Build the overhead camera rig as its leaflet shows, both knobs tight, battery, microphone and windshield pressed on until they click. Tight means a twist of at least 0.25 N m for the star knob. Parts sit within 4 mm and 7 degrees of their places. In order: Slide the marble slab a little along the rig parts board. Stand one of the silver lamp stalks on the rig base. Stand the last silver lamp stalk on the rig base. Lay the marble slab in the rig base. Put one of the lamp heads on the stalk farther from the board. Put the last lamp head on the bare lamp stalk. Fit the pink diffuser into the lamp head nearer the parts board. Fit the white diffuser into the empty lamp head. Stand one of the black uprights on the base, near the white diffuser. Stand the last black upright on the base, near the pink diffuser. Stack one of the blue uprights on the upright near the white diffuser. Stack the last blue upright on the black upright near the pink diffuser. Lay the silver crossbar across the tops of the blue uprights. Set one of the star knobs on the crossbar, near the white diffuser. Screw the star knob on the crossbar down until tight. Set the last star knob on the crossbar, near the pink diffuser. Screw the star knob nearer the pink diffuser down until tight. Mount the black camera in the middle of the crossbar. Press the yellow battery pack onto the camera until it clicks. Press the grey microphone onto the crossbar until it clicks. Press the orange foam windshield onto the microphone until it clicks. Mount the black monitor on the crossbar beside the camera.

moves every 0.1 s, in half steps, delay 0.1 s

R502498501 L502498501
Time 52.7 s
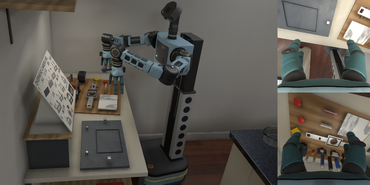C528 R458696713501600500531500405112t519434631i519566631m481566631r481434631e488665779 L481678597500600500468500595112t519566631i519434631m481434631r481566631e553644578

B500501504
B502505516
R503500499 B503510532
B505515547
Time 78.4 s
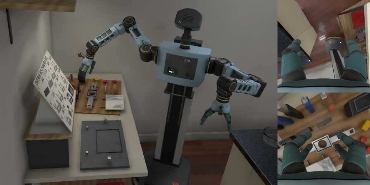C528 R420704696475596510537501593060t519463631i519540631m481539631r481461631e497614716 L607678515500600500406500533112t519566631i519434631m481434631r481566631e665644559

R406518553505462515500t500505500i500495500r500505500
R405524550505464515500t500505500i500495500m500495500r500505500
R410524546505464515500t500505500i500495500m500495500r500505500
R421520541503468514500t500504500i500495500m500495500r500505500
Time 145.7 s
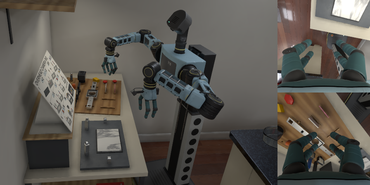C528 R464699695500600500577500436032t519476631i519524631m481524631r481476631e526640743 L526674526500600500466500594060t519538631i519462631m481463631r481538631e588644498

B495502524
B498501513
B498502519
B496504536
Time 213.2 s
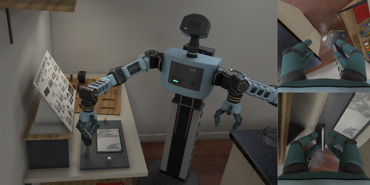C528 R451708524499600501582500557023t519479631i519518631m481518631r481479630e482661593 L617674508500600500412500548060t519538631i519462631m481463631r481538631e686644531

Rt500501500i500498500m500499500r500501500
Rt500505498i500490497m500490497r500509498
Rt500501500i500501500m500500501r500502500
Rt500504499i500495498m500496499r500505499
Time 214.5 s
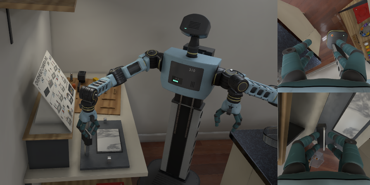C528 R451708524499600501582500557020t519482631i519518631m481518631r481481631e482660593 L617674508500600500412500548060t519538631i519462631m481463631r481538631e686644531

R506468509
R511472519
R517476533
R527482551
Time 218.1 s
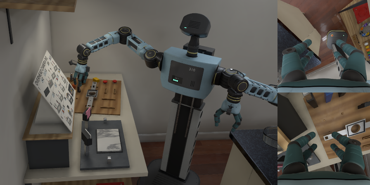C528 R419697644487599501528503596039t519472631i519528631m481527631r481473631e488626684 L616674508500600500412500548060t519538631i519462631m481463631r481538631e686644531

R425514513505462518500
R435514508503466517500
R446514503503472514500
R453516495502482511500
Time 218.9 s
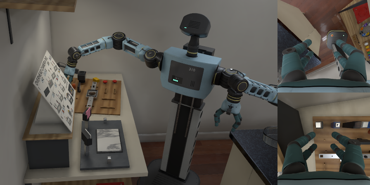C528 R397703645474597499498500600039t519472631i519528631m481527631r481473631e479634677 L616674508500600500412500548060t519538631i519462631m481463631r481538631e686644531

R475520479
R487512487
hold
hold
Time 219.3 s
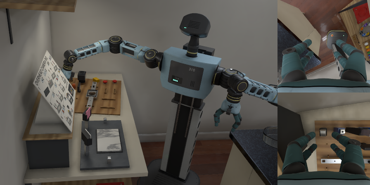C528 R392707641474597499498501600039t519472631i519528631m481527631r481473631e475638672 L616674508500600500412500548060t519538631i519462631m481463631r481538631e686644531

R503498499500500500500
hold
hold
hold
hold
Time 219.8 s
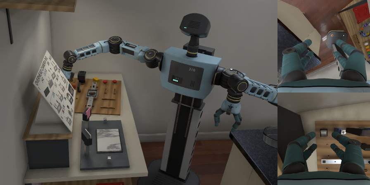C528 R392708641474597499498500600039t519472631i519528631m481527631r481473631e475639672 L616674509500600500412500548060t519538631i519462631m481463631r481538631e686644531

hold
R503496499
R504496498
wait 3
R503508502
R503520502
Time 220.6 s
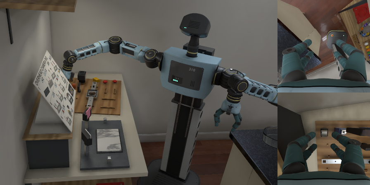C528 R392707640474597499498500600039t519472631i519528631m481527631r481473631e475638672 L616674508500600500412500548060t519538631i519462631m481463631r481538631e686644531

R503532502502500501500
R503538502
R502538504
R503538502
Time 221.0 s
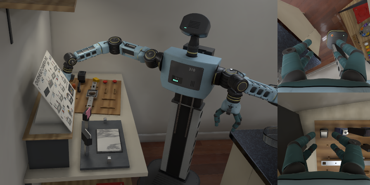C528 R392712641474596500498500600039t519472631i519528631m481527631r481473631e475639671 L616674509500600500412500548060t519538631i519462631m481463631r481538631e686644531

R503538502
R503538502
R502532501
R502528501
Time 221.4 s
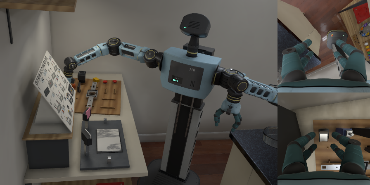C528 R392718641474596500498500600039t519472631i519528631m481527631r481473631e474641669 L616674509500600500412500548060t519538631i519462631m481463631r481538631e686644531

hold
R503508499
hold
hold
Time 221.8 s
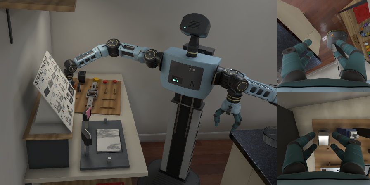C528 R392723641474596500498500600039t519472631i519528631m481527631r481473631e473642668 L616674508500600500412500548060t519538631i519462631m481463631r481538631e686644531

hold
Rt500507500i500494500m500493500r500507500
Rt500513500i500487500m500488500r500512500
Rt500505499i500496499m500496499r500504499
Rt500509497i500485495m500485495r500515495
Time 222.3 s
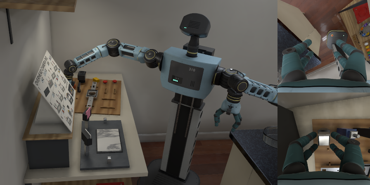C528 R392723641474596500498500600034t519475631i519525631m481525632r481475631e473642668 L616674509500600500412500548060t519538631i519462631m481463631r481538631e686644531

Rt500519492i500471486m500471486r500529486
Rt500529485i500458474m500459474r500540474
Rt500529484i500458473m500467477r500533477
Rm500472480r500528480
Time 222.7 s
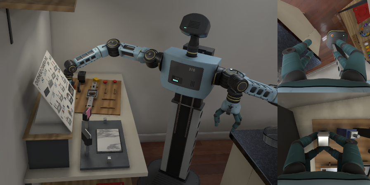C528 R392723641474596500498500600019t519482630i519518630m481505626r481495626e473642668 L616674509500600500412500548060t519538631i519462631m481463631r481538631e686644531

Rt500528485
Ri500458472
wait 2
R502484501t500527487i500459474m500473481r500526481
R502470501
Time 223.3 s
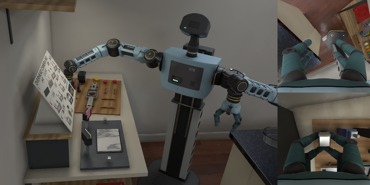C528 R392723641474596500498500600019t519483629i519518630m481505626r481495626e473642668 L616674509500600500412500548060t519538631i519462631m481463631r481538631e686644531

R503456502
R506452502t500526487i500460475m500474482r500525482
R513450502
R526452500t500525487i500461476m500475482r500524483e519480526
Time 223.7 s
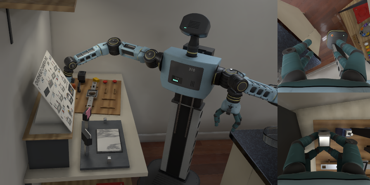C528 R393717641473596500498500600019t519483630i519518630m481505626r481495626e474640670 L616674509500600500412500548060t519538631i519462631m481463631r481538631e686644531

R548456503t500525488m500476483
R570462503i500461477r500524484
R589462506
R600458503
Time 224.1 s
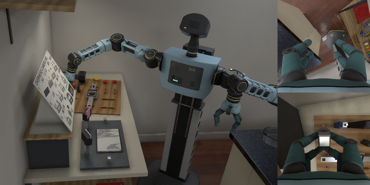C528 R400710641473596500498499600019t519483630i519518630m481505626r481495626e478635676 L616674509500600500412500548060t519538631i519462631m481463631r481538631e686644531

R608456499
R610458493
R607462482499496497500t499524488i500462477m500477484r500523484e560462537
R602468471499490497500
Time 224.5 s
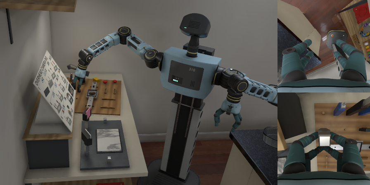C528 R418703641472596500498499600019t519483630i519518630m481505626r481495626e489625684 L616674509500600500412500548060t519538631i519462631m481463631r481538631e685644531

R594472459499478497500
R586478449499468497500
R576484438499460497500
R571488427499456497500
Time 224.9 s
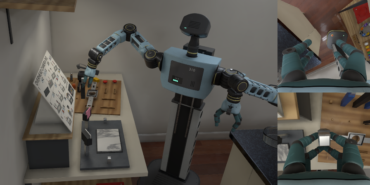C528 R433698634473596497485499599019t518483630i519518630m481505626r481495626e497621689 L617674508500600500412500548060t519538631i519462631m481463631r481538631e685644530

R567490419499454497500
R566490414499454497500
R565492411498454499500e473518490
R565492411498456499500
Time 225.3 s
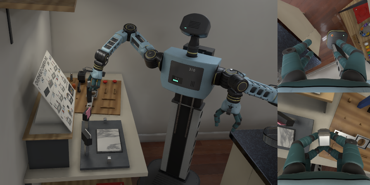C528 R444697621475596490460499592019t518483630i519518630m481505626r481495626e497620689 L616674508500600500412500548060t519538631i519462631m481463631r481538631e685644530

R565490411498456499500
R565490411498456499500
R563490410498456499500
R560494408498456499500
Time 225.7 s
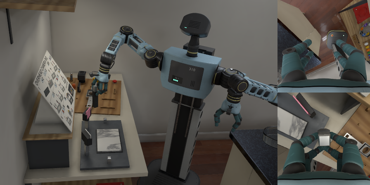C528 R454695607478597485441499580019t518483630i519518630m481505626r481495626e491624686 L616674508500600500412500548060t519538631i519462631m481463631r481538631e686643531

R556496407498456499500
R550496406498456499500
R545498405498456499500
R540502402498458499500
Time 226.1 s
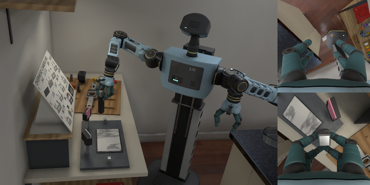C528 R465695589484597480420500560019t518483630i519518630m481505626r481495626e481630678 L617674508500600500412500548060t519538631i519462631m481463631r481538631e686643531

R538506398499458502500
R534506396499460502500
R528508392499462502500
R522510390497464501500
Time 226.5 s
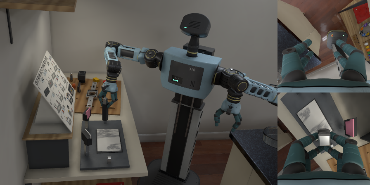C528 R471696572490597477408499539019t518483630i519518630m481505626r481495626e471644663 L617674508500600500412500548060t519538631i519462631m481463631r481538631e686643531

R516514388497464501500
R513514389499464502500e491558386
R510514390499464502500
R510514390498466503500t501524489i499462477
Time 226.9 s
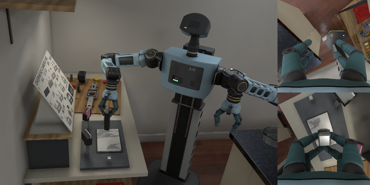C528 R474698553495597475402500518019t518483630i519518630m481505626r481495626e467657644 L617674508500600500412500548060t519538631i519462631m481463631r481538631e686643531

R509514394498466503500i499462477
R510514397496466502500i499462477
R510514408496470502500i498462477r500523485
R508514422496474502500t500523489i498462477
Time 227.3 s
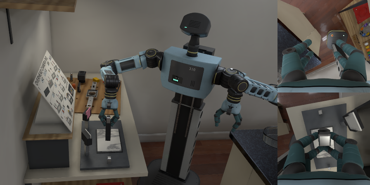C528 R476701534500597475400500498019t519483630i519518630m481505626r481495626e469663625 L617674508500600500412500548060t519538631i519462631m481463631r481538631e686643531

R506514439498482503500i498462477
R505514453i498462477
R504516462497496501500i498462477
R503518466497498501500i498462477
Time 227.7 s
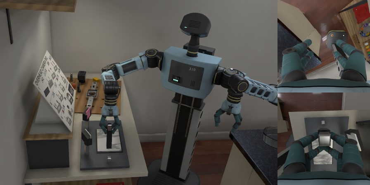C528 R478704523502597475401499488019t519483630i519518630m481505626r481495626e472664614 L617674508500600500412500548060t519538631i519462631m481463631r481538631e686643531

R505522467i498462477
R505522470i498462477
R506522473i498462477
R506516476i498462477
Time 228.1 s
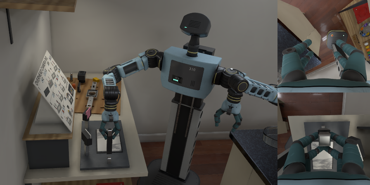C528 R479708517502597474401499487019t519483630i519518630m481505626r481495626e475665608 L617674508500600500412500548060t519538631i519462631m481463631r481538631e686643531

R504510483i498462477
Ri498462477
Ri498462477
Ri498462477
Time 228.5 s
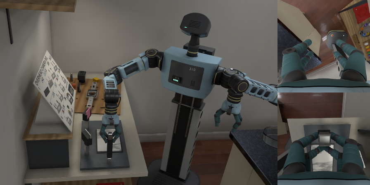C528 R479710514502596474401498487019t519483630i519518630m481505626r481495626e477666605 L617674508500600500412500548060t519538631i519462631m481463631r481538631e686643531

Ri498462477
Ri498462477
Ri498462477
Ri498462477
R498500503i498462477
Ri498462477
Ri498462477
R499498504i498462477
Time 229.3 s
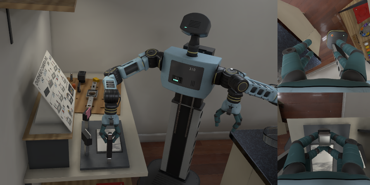C528 R479710514502596474401498487019t519483630i519518630m481505626r481495626e477666605 L617674508500600500412500548060t519538631i519462631m481463631r481538631e686643531

Ri498462477
Ri498462477
Ri498462477
Rt500523490i498462477
R501500503i498462477
R502504504499498502500i498462477
R504506505i498462477m500477485
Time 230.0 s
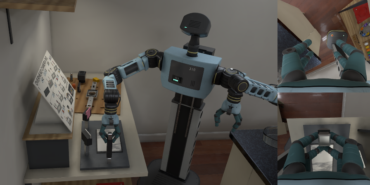C528 R479710515502596474401498487019t519483630i519518630m481505626r481495626e476666605 L617674508500600500412500548060t519538631i519462631m481463631r481538631e686643531

R502506504i498463477
R502506504i498463477m500478485
R501508503i498463477
R501510503i498463477r500522485
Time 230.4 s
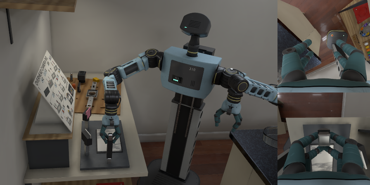C528 R479712515501596473401498486019t519483630i519518630m481505626r481495626e476666606 L617674508500600500412500548060t519538631i519462631m481463631r481538631e686643531

R501510503i498463477
R501508503i498463477
R501510503i498463477
R499512504i498463477
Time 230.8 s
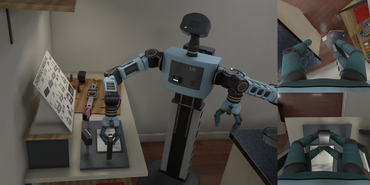C528 R479713515501596473401498486019t519483630i519518630m481505626r481495626e477667606 L617674508500600500412500548060t519538631i519462631m481463631r481538631e686643531

R499516504i498463477
R501518503i498463477
R501520503i498463477
R501522503i498463477
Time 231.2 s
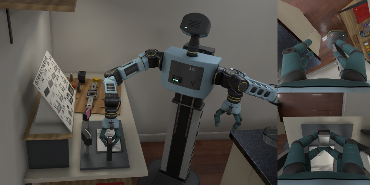C528 R479717515501596473401498486019t519483630i519518630m481505626r481495626e477668606 L617674508500600500412500548060t519538631i519462631m481463631r481538631e686643531

R501522503i498463477
R501522503i498463477
R501516503i498463477
Ri498463477
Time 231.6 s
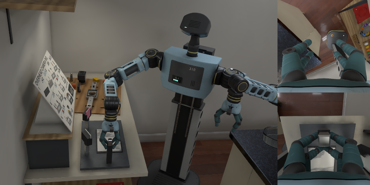C528 R479721515502596473401498486019t519483630i519518630m481505626r481495626e477669607 L617674508500600500412500548060t519538631i519462631m481463631r481538631e686643531

R501502503i498463477
Ri498463477
Ri498463477
Ri498463477
Rt500518493i498470485m500483490r500517490
Rt500506498i499489496m500494497r500506497
Rt500499500i500501500m500501500r500499500
Rt500497500i500503500m500503500r500497500
Rt500495500i500505500m500505500r500495500
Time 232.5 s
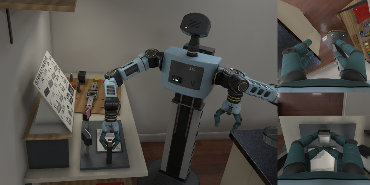C528 R479721515501596473401498486021t519482630i519519631m481506627r481494627e477670607 L617674508500600500412500548060t519538631i519462631m481463631r481538631e686643531

Rt500488501i500511500m500517503r500484503
Rm500518503r500482503
Rt500495500i500505500m500516503r500484503
Rt500499500m500510502r500490502
